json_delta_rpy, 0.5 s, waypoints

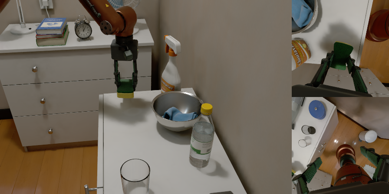R 510 6 401, 0 0 -100, 0 -100 0, 138. L 277 684 92, 0 0 -100, -82 -57 0, 46. Camera 909 -11 656, -51 66 -55, 79 61 0

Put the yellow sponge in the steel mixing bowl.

{"right": {"position": {"x": 0.0, "y": -0.2, "z": 0.2}}, "left": {"position": {"x": 61.0, "y": -28.7, "z": 43.4}, "rotation": {"roll": 0.0, "pitch": 0.0, "yaw": 16.5}, "grip": 0.32}}
